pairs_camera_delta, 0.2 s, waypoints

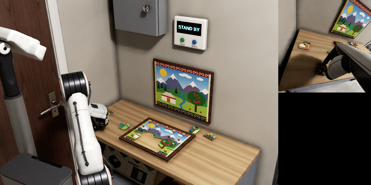R -228 186 1719, 1 78 62, 93 -25 29, 0, tips 21 51 176, 23 80 178, 9 62 102, -14 57 91, -30 56 82. Base. Camera 952, -5 -89 -45

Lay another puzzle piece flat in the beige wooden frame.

position x=+0 y=-1 z=+0 thumb thumb_x=+0 thumb_y=+5 thumb_z=-1 index index_x=+0 index_y=-6 index_z=-2 middle middle_x=+0 middle_y=+0 middle_z=-5 ring ring_x=+0 ring_y=+0 ring_z=-4 little little_x=+1 little_y=+1 little_z=-4
